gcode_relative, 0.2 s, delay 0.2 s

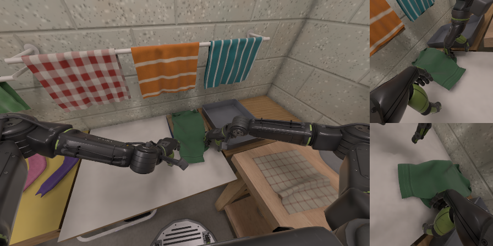R 455 -213 29, -7 -13 -99, 71 69 -14, 50, tips 15 14 124, 21 79 125, 4 79 126, -13 80 122, -28 82 109. L 390 -6 100, 7 -12 -99, -91 40 -11, 59, tips 15 -10 124, 21 -84 125, 4 -84 125, -13 -85 122, -28 -86 110. Base. Head -8 45. Camera 104 -13 588, 70 -10 -71, -14 -99 0

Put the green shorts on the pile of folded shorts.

T1 G91 G1 X0.1 Y0.2 Z-4.9 A0.0 B0.0 C0.0 S50.1
T2 G91 G1 X0.0 Y0.0 Z0.0 A0.0 B0.0 C0.0 S59.2
